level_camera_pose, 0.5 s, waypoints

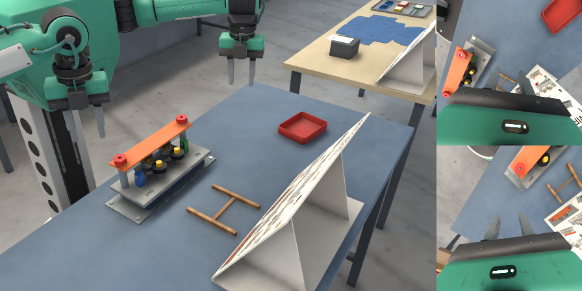R -267 430 660, 0 100 -2, 96 0 28, 42. L 59 451 946, 1 100 0, 98 -1 -19, 42. Base. Camera 713, 0 57 82, 100 1 0
R433608415500600498596500528042 L515613486501600500598499481042 B500500500

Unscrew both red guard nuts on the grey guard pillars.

R439626440500600499595499468042 L499613488500600500531500405042
